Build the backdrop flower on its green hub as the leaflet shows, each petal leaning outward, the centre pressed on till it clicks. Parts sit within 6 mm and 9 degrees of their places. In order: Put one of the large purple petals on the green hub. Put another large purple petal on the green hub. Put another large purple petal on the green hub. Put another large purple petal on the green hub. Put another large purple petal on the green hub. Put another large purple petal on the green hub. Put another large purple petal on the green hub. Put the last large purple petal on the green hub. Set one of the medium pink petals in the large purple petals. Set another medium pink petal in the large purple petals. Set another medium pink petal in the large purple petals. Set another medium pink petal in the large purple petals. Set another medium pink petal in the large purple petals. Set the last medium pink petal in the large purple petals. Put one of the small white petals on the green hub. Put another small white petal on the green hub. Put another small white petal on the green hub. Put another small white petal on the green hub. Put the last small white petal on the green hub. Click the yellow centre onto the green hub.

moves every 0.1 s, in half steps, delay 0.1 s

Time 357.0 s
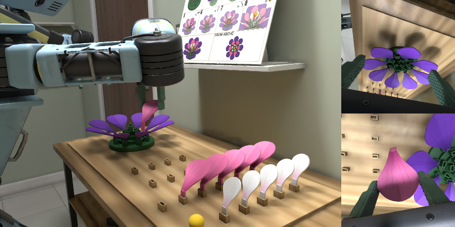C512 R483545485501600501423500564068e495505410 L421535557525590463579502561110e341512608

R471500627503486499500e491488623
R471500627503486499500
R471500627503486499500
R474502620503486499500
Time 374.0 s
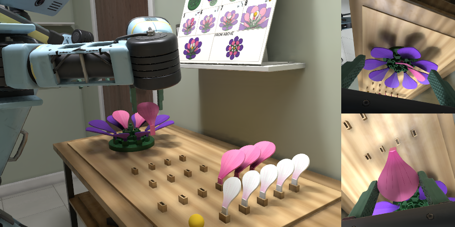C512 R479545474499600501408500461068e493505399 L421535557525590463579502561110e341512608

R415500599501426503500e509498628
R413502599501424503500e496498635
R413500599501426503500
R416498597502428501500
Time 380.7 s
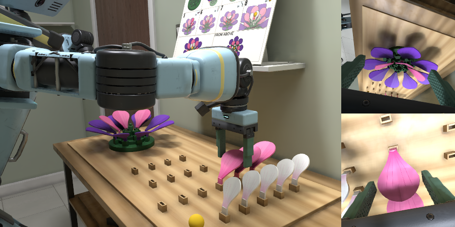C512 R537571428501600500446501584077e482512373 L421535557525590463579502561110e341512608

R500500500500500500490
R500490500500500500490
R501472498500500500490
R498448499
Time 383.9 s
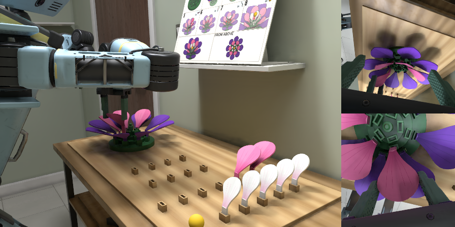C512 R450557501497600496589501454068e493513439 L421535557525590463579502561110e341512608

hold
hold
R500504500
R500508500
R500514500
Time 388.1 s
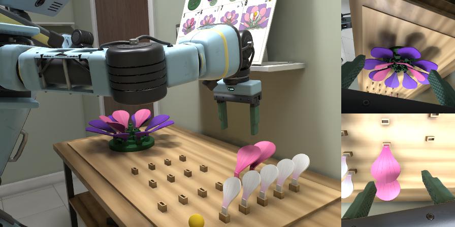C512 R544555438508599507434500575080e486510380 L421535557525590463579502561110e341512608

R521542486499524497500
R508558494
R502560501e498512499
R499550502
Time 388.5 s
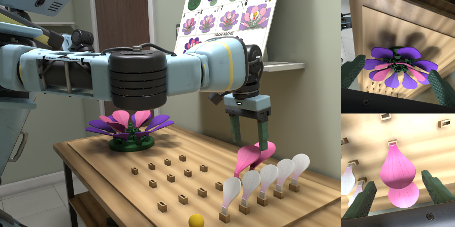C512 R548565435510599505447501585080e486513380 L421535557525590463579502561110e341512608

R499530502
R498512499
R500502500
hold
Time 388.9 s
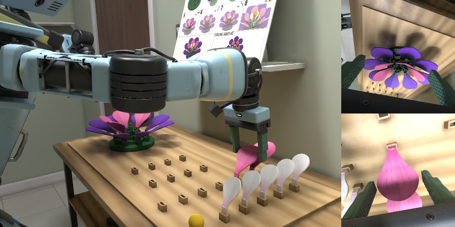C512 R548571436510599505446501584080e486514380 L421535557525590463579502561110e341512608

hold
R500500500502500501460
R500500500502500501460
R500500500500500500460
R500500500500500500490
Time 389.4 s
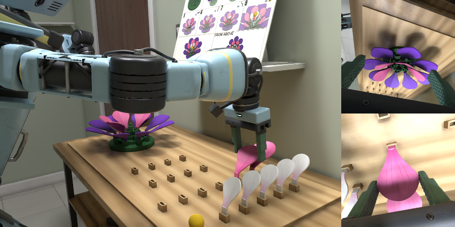C512 R548571436510599506446500584068e486514380 L421535557525590463579502561110e341512608

R500490500500500500490
R498472499498500499490
R494448505498504499500
R485428514500510500500
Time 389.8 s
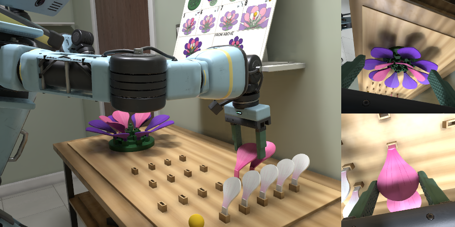C512 R548568436510599506446501584068e486513380 L421535557525590463579502561110e341512608

R466416529500520500500
R443416549500532500500
R425432567500544500500e508476515
R413460580500552500500e515482528
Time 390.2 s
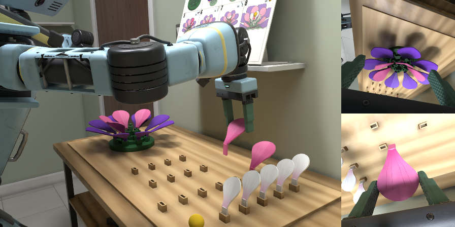C512 R541551442512599504460501592068e486509381 L421535557525590463579502561110e341512608

R404482586500558500500
R402496587502558501500
R402498587502558501500
R400502586499558502500
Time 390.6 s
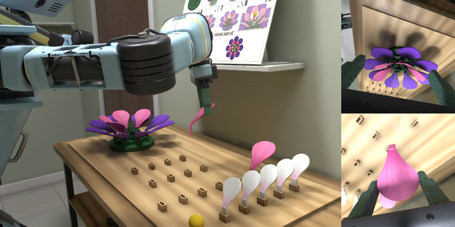C512 R521545460514599499501501600068e490507389 L421535557525590463579502561110e342512608

R402500587500558500500e521484580
R401502589500558500500e517462587
R402500587500558500500e512452591
R401500584500560500500e504452602
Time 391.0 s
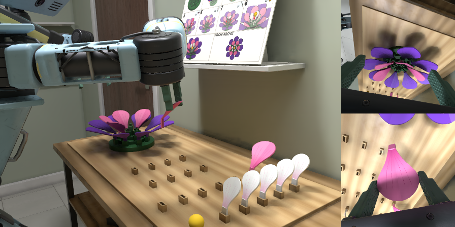C512 R499545479512599493544501590068e495503407 L421535557525590463579502561110e341512608

R406506580501556498500e498468602
R417520573500550500500e494494594
R434532557502540501500
R457544537502526501500e493512548
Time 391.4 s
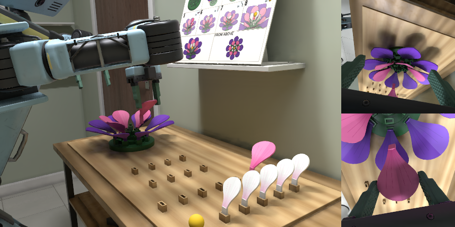C512 R478547497509599488577501564068e494497429 L421535557525590463579502561110e341512608

R477546520500514500500e494490525
R491538508e497484510
R499522502e498488499 Le500500500
hold
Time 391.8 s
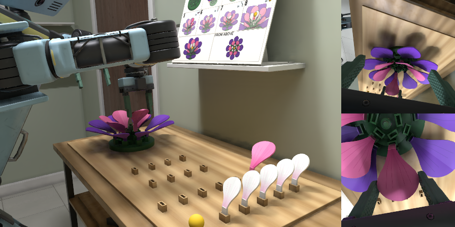C512 R472556502508599487584500554068e493496437 L421535557525590463579502561110e341512608

hold
R499504497
hold
R500502500e500494500
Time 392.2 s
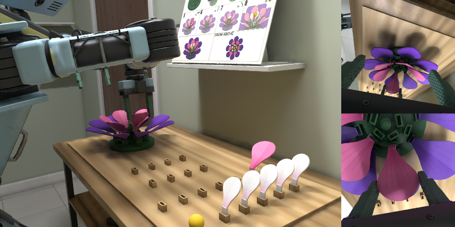C512 R472558502508599487584500554068e493496437 L421535557525590463579503561110e341512608

R500504500e498480499 Le500500500
R501508498e497476501
R502512501503500499500e497482501
R501524498e500498500
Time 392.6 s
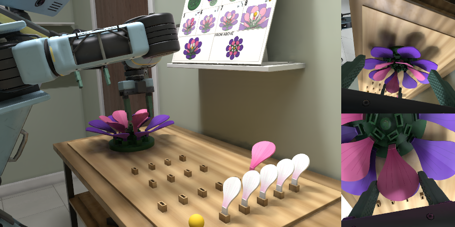C512 R472558502508599487584500554068e492492437 L421535557526590463579502561110e341512608

R501524498502500501500e503502499
R501520498e501504498
hold
R500502500
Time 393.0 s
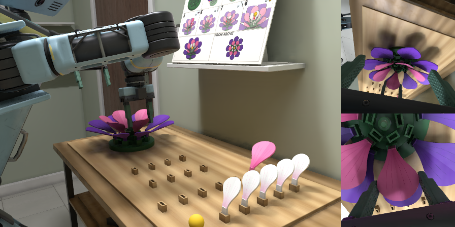C512 R472563502508599488584500554068e492492437 L421535557525590463579502561110e341512608

hold
hold
R500500500500500500514
R500500500500500500512
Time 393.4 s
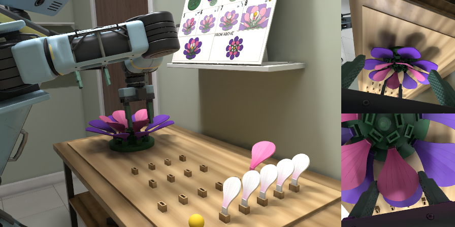C512 R472564502508599488584500554068e492492437 L421535557525590463579502561110e341512608

hold
hold
R500490500
R500472500
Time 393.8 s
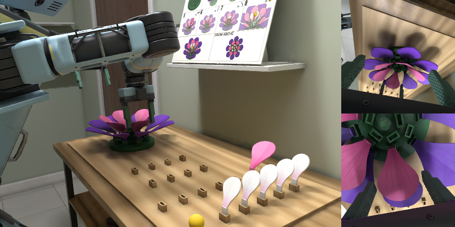C512 R472564502508599488584500554080e492492437 L421535557525590463579502561110e341512608

R506454495500498500500
R515440484498492499500
R533446466498480499500
R554468446497468497500
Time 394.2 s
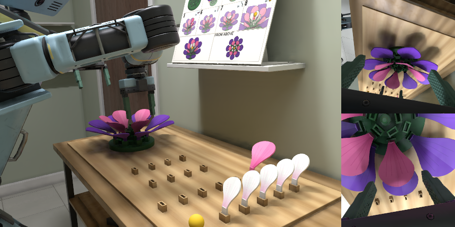C512 R473554500509599488583500556080e492488434 L421535557525590463579502561110e341512608

R572486428495460494500e504492418
R585496413494452494500e501498402
R591500409494448494500e497512394
R592500407494446494500e489514392
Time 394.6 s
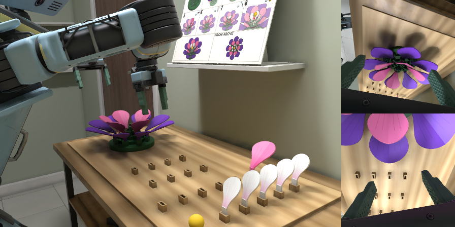C512 R489550485515598489562499578080e493486416 L421535557525590463579502561110e341512608

R595500408496446492500e481516392
R595498410497446491500e474522394
R596498412497446491500e469524403
R599500417497446491500e467522417
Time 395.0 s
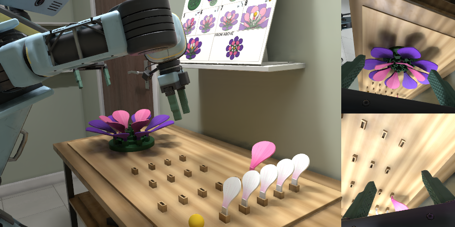C512 R510549465524597494526500597080e489491391 L421535557525590463579502561110e341512608

R607500424499444491500e469520432
R612500434499444491500
R616500450500448492500
R620508464500448492500
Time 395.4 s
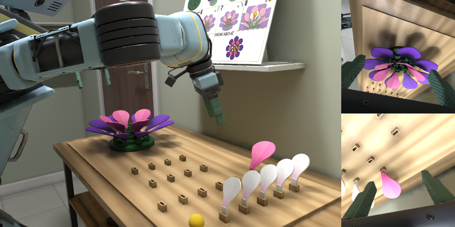C512 R533549448530595505484500599080e483495376 L421535557525590463579502561110e341512608

R608522481502452492500
R587546496502462492500
R560564502502474494500
R530574505501486498500e512520521
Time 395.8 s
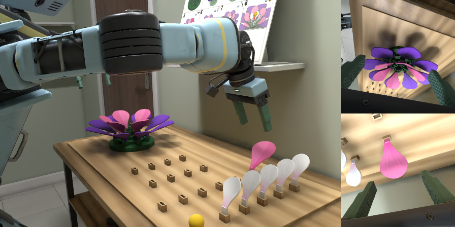C512 R556555442531594517452501588080e485499378 L421535557525590463579502561110e341512608

R511568505e508512515
R503550505
R499530502501500498500
R497516501
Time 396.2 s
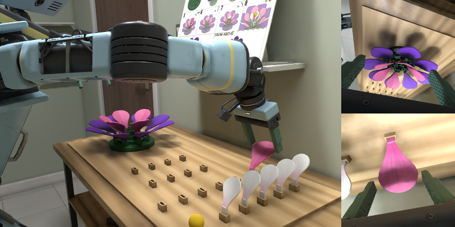C512 R561569443531593519446501584080e487503382 L421535557525590463579502561110e341512608

hold
hold
hold
R500500500500500500460
R500500500500500500460
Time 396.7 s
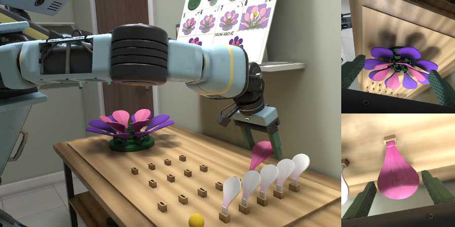C512 R560571443531593519446501584080e487503382 L421535557525590463579502561110e341512608

R500500500500500500460
R500500500500500500490
R500492500500500500490
R500476500500500500490
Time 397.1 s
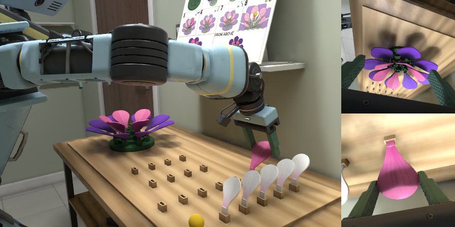C512 R560571443531593519446501584068e487503382 L421535557525590463579502561110e341512608

R498454499
R494432500
R480418502500504500500
R456412507500506500500
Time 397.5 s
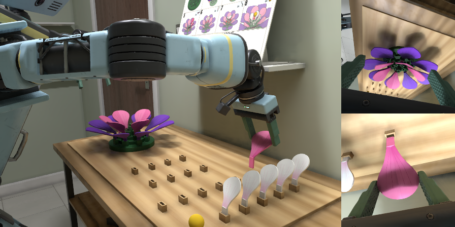C512 R560561443532593519446501584068e486501380 L421535557525590463579502561110e341512608

R428418517500510500500
R405430531500512500500e480472475
R395452549500514500500
R393476568500516500500
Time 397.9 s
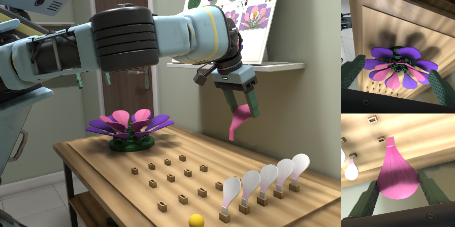C512 R545543447534593517453501588068e482496374 L421535557525590463579502561110e341512608

R399494584500518500500
R408502595499518502500e531474564
R417502598499516502500e533464583
R420500603500516500500
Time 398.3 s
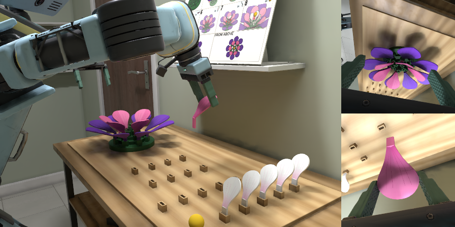C512 R523540464536592512465501594068e486491382 L421535557525590463579502561110e341512608

R421500606501516498500
R425502607500516500500e522474624
R427502607500516500500e512472631
R428500605500516500500e502478630
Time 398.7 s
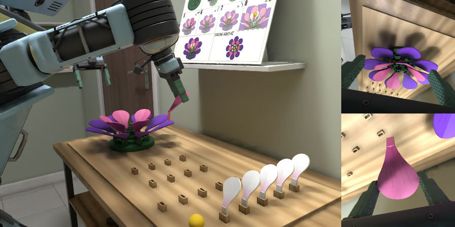C512 R506540487538592507477502597068e492484406 L421535557525590463579502561110e341512608

R430500604501516498500e491484631
R431500602501516498500e479486628
R438510592500514500500
R451526571500510500500
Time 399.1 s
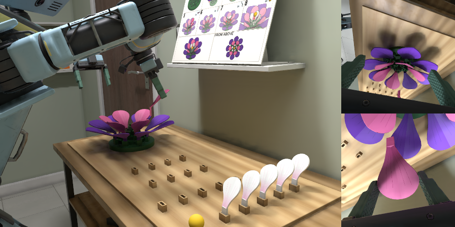C512 R490540510540592502489503599068e490480435 L421535557525590463579502561110e341512608

R469546545503506499500
R485562521503504499500
R496564507
R499552502e501520511
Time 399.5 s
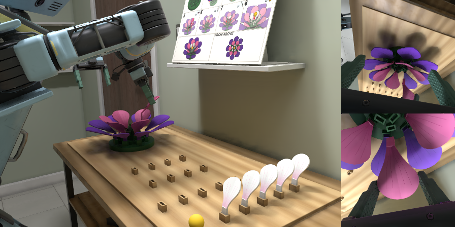C512 R482549521541591500496502600068e487485450 L421535557525590463579502561110e341512608

R499532502e501510504
R498514499
hold
hold
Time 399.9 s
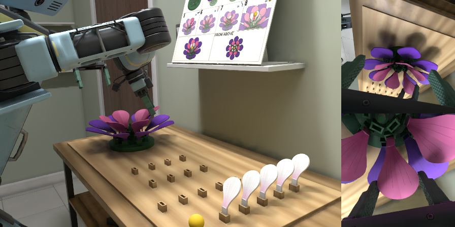C512 R482557521541591500496502600068e487489451 L421535557525590463579502561110e341512608

hold
R502502501501500503500
R503508499
R501514498
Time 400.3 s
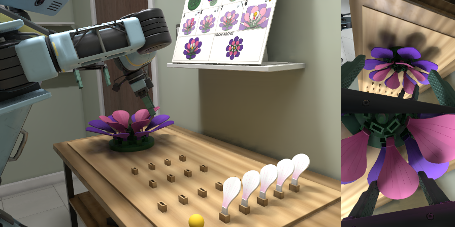C512 R482558521540592500496502600068e487489451 L421535557525590463579502561110e341512608

R498516499
R500522500
R502524501499500502500
R502516501
